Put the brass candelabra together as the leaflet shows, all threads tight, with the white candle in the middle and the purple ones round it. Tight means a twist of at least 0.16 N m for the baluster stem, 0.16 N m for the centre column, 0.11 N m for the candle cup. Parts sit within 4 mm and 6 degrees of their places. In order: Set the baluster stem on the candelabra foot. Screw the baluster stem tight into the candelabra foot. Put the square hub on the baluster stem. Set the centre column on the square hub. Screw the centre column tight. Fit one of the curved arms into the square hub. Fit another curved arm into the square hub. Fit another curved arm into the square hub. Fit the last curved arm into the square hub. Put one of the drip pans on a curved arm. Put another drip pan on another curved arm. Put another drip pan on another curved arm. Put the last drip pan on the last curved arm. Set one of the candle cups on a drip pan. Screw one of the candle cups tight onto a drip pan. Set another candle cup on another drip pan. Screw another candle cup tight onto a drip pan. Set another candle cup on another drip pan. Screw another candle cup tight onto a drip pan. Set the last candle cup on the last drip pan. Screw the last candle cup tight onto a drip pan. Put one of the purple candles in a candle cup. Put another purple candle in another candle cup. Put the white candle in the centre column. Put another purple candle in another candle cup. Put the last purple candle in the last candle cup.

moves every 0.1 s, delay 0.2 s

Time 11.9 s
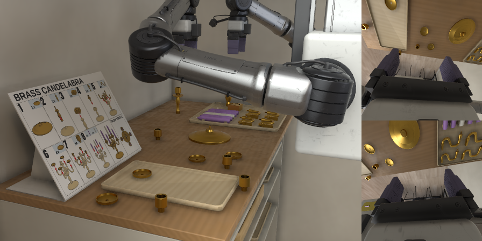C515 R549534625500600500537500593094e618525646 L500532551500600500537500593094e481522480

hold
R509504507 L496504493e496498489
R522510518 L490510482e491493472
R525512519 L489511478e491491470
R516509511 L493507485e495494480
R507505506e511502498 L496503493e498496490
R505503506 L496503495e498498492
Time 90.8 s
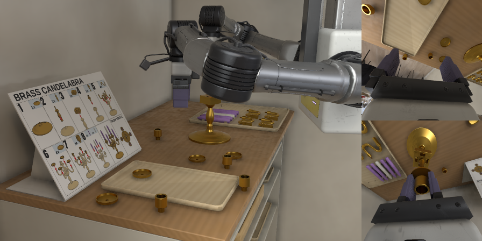C515 R525548613500600500439500421030e563522683 L498558519500600500506500600094e521525442

R500500500500563500500
R500500500500562500500e503491499
R500500500500562500500
R500500500500562500500
R500500500500562500500e503492499
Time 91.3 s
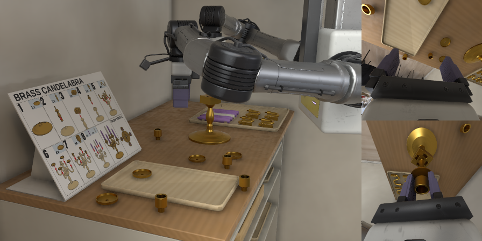C515 R525548613500600500402500521030e564519683 L498558519500600500506500600094e521525442

R500500500500563500500
R500500500500563500500
R500500500500562500500e502493499
R500500500500562500500
R500500500500562500500
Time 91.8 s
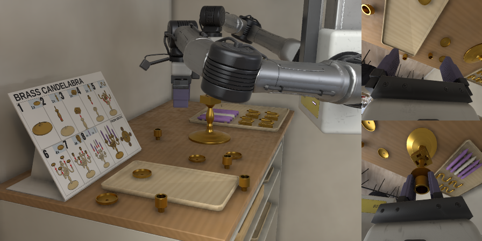C515 R525548613500600500476500597030e566515683 L498558519500600500506500600094e521525442

R500500500500563500500e503492499
R500500500500563500500
R500500500500562500500
R500500500500562500500e503492499
R500500500500558500515
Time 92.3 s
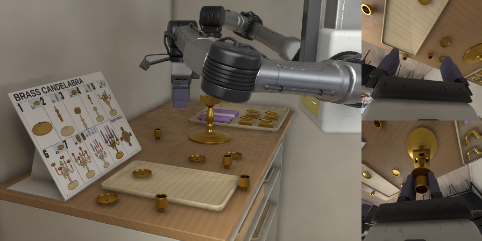C515 R525548613500600500577500563030e567511683 L498558519500600500506500600094e521525442

R500500500500537500507
R500500500500515500500
hold
hold
hold
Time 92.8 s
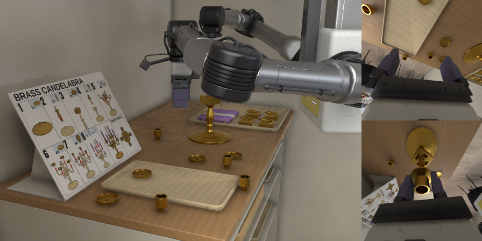C515 R525548613500600500600500491044e568509682 L498558519500600500506500600094e521525442

hold
hold
R500500500500475500500
R500500500500450500500e499504501
R500500500500438500500
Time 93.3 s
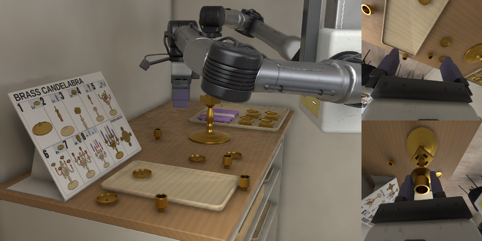C515 R525548613500600500600500494037e568509682 L498558519500600500506500600094e521525442

R500500500500438500500
R500500500500438500500
R500500500500438500500e497505499
R500500500500438500500
R500500500500438500500
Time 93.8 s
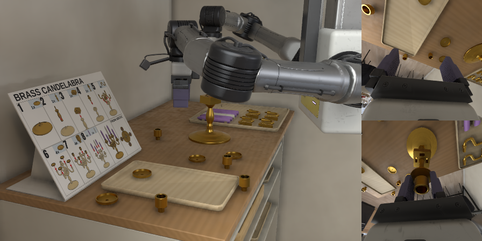C515 R525548613500600500551500586037e567513683 L498558519500600500506500600094e521525442

R500500500500438500500
R500500499500438500500e497505500
R500500500500437500500
R500501500501437500500
R500501500501437500500e497506500
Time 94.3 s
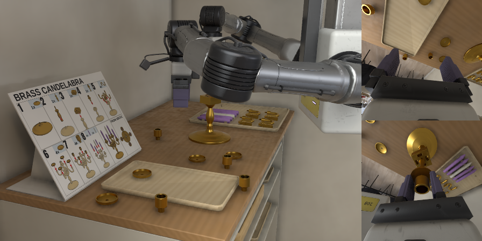C515 R525548613500600500445500584037e565516683 L498558519500600500506500600094e521525442

R500500499500438500500
R500499500500438500500
R500500500500438500500e498505500
R500500500500438500500
R500500500500438500500
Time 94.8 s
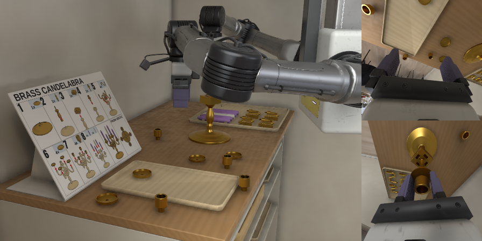C515 R525548613500600500401500486037e564520683 L498558519500600500506500600094e521525442

R500500500500438500500
R500500500500438500500e498505500
R500500500500437500500
R500500500500442500487
R500501500500462500500
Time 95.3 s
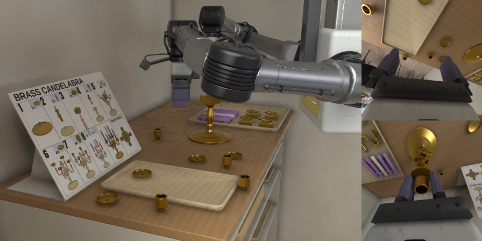C515 R525548613500600500469500405037e562523683 L498558519500600500506500600094e521525442

hold
hold
R500500500500500500500
R500500500
R500500500500504500500
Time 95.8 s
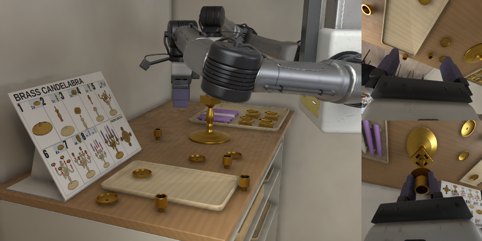C515 R525548613500600500513500401030e561525683 L498558519500600500506500600094e521525442

R500500500500525500500
R500500500500548500500e503492500
R500500500500560500500
R500500500500562500500
R500500500500562500500e503492500
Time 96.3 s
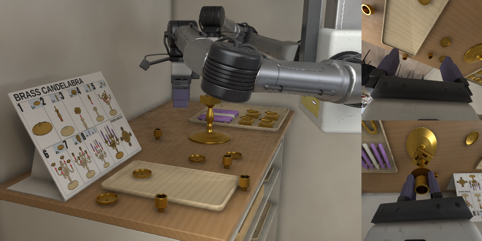C515 R525548613500600500469500405029e562524683 L498558519500600500506500600094e521525442

R500500500500562500500
R500500500500563500500
R500500500500562500500
R500500500500562500500e504491500
R500500500500563500500
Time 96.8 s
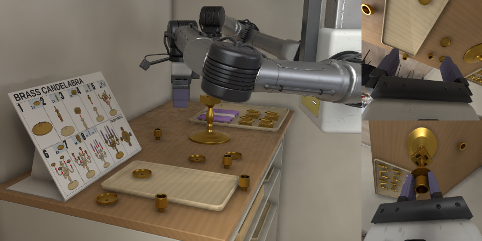C515 R525548613500600500401500487029e563520683 L498558519500600500506500600094e521525442

R500500500500562500500
R500500500500562500500
R500500500500562500500e503492499
R500500500500563500500
R500500500500563500500
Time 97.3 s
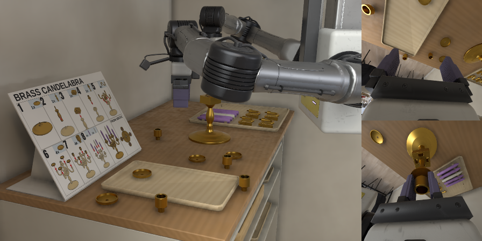C515 R525548613500600500445500583029e565517683 L498558519500600500506500600094e521525442

R500500500500563500500e503491499
R500500500500562500500
R500500500500562500500
R500500500500562500500
R500500500500562500500e503492499
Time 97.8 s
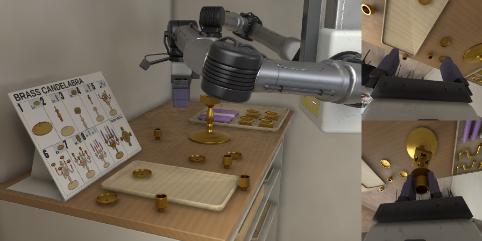C515 R525548613500600500552500586029e567513683 L498558519500600500506500600094e521525442

R500500500500563500500
R500500500500559500515
R500500500500538500508
hold
hold
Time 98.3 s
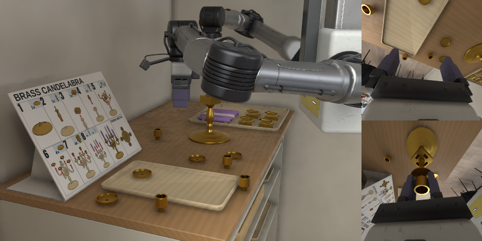C515 R525548613500600500600500496029e568510682 L498558519500600500506500600094e521525442

hold
hold
hold
hold
R500500500500476500500e500500500
R500500500500452500500
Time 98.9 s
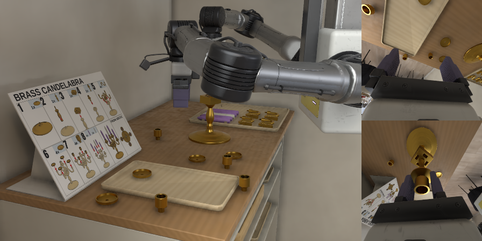C515 R525548613500600500600500491037e568509682 L498558519500600500506500600094e521525442

R500500500500440500500
R500500500500439500500
R500500500500439500500e498505500
R500500500500439500500
R500500500500439500500
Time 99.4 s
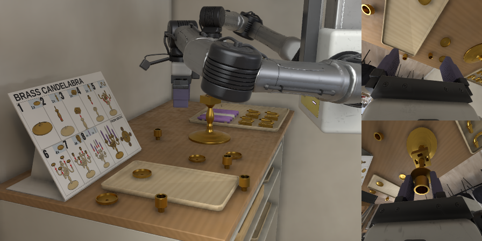C515 R525548613500600500578500563037e567512683 L498558519500600500506500600094e521525442

R500500500500439500500
R500500500500439500500e497506500
R500500499500439500500
R500500500500438500500
R500500500500438500500e498505500
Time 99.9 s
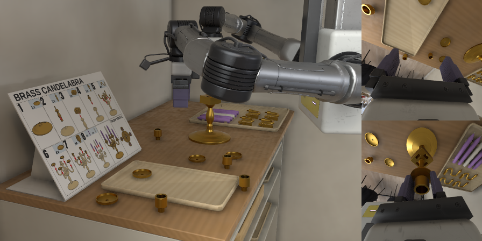C515 R525548613500600500480500598037e566516683 L498558519500600500506500600094e521525442

R500500500500439500500
R500500500500439500500
R500500500500440500500e497506500
R500500500500440500500
R500500500500439500500
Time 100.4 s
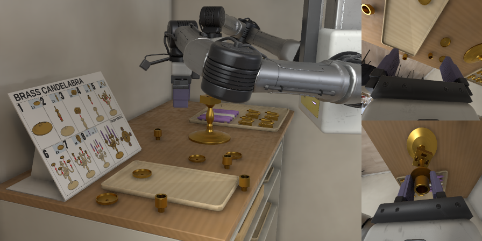C515 R525548613500600500403500526037e564519683 L498558519500600500506500600094e521525442

R500501500500438500500e497506499
R500500500500439500500
R500500500500439501500
R500500500500439500500e498505500
R500500500500440500500
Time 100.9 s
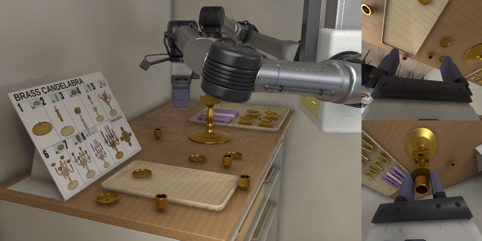C515 R525548613500600500433500426037e563522683 L498558519500600500506500600094e521525442

R500500500500440500500
R500500500500439500500
R500500500500439500500e498505500
R500500500500443500463
R500500500500463500500
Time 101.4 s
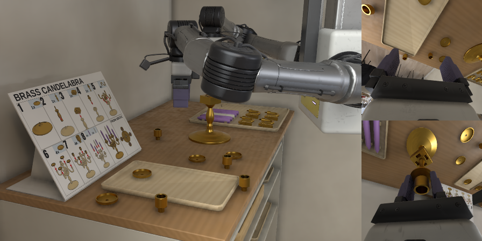C515 R525548613500600500535500406037e561526682 L498558519500600500506500600094e521525442

hold
R500500500500498500500
hold
hold
hold
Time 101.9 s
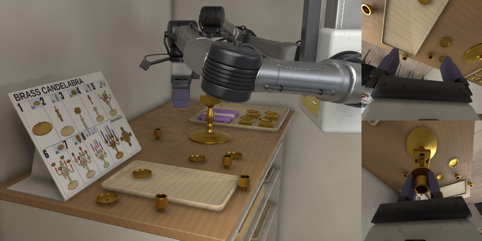C515 R525548613500600500579500438030e560527682 L498558519500600500506500600094e521525442

hold
R500500500500523500500
R500500500500546500500e503494501
R500500500500557500500
R500500500500558500500
R500500500500558500500e503492500
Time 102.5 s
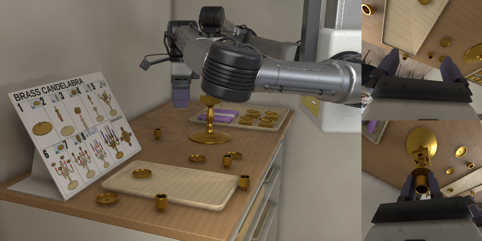C515 R525548613500600500547500412029e561526682 L498558519500600500506500600094e521525442

R500500500500558500500
R500500500500558500500
R500500500500558500500
R500500500500558500500e503493500
R500500500500558500500
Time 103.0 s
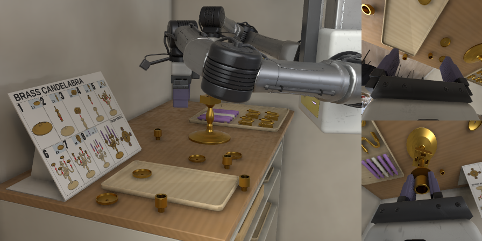C515 R525548613500600500447500415029e562523683 L498558519500600500506500600094e521525442

R500500500500558500500
R500500499500558500500e502494500
R500500499500558500500
R500500500500558500500e503492500
R500500500500558500500
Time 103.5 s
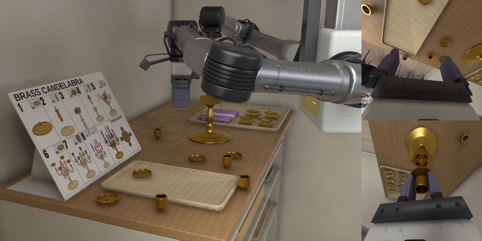C515 R525548613500600500400500503029e564520683 L498558519500600500506500600094e521525442

R500500500500558500500
R500500500500558500500e502494499
R500500500500558500500
R500500500500558500500e503492499
R500500500500558500500
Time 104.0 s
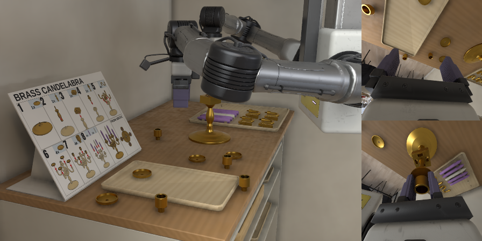C515 R525548613500600500452500588029e565517683 L498558519500600500506500600094e521525442

R500500500500558500500
R500500500500556500500e502493499
R500500500500547500500
R500500500500538500500
R500500500500534500500
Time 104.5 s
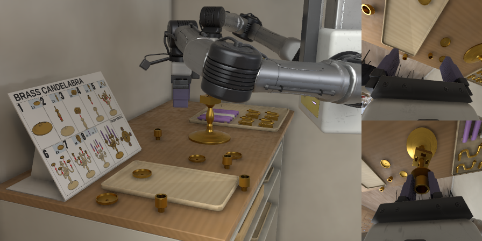C515 R525548613500600500550500587029e566513683 L498558519500600500506500600094e521525442

R500500500500534500500
R500500500500533500500e502494499
R500500500500531500500
R500500500500521500500
hold
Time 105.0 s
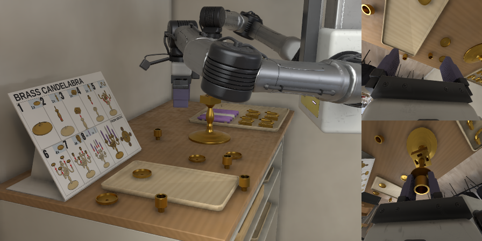C515 R525548613500600500590500544030e567511683 L498558519500600500506500600094e521525442

hold
hold
R500500500500501500514
R500500500500501500509
hold
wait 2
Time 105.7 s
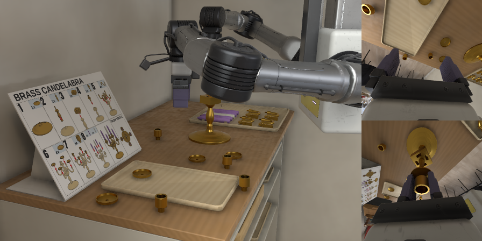C515 R525548613500600500594500533029e567511682 L498558519500600500506500600094e521525442

hold
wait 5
R500501500
hold
Re500496501 Le500498499
L500501500
